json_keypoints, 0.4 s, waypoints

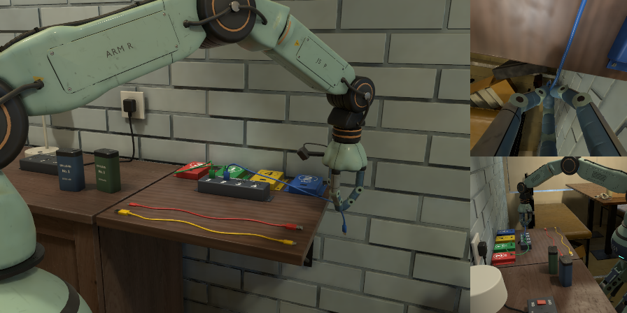R 473 -449 820, 6 0 -100, 90 -44 5, 0, tips 0 -6 149, 7 6 148, -5 3 147. Base. Camera -418 -411 1159, 94 22 -26, 23 -97 1
{"arm": {"points": [466.2, -448.7, 939.9, 463.8, -444.4, 819.6, 481.8, -453.1, 820.6], "thumb": [0.0, -5.6, 148.7], "index": [7.0, 6.4, 148.2], "middle": [-5.1, 3.0, 147.4]}, "base": [0.0, 0.0, 0.000]}

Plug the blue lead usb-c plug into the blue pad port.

{"arm": {"points": [455.8, -451.5, 931.3, 453.0, -447.0, 811.0, 471.4, -454.8, 811.9], "thumb": [0.0, 4.0, 143.5], "index": [-3.6, -1.9, 141.6], "middle": [4.1, -2.5, 141.6]}}
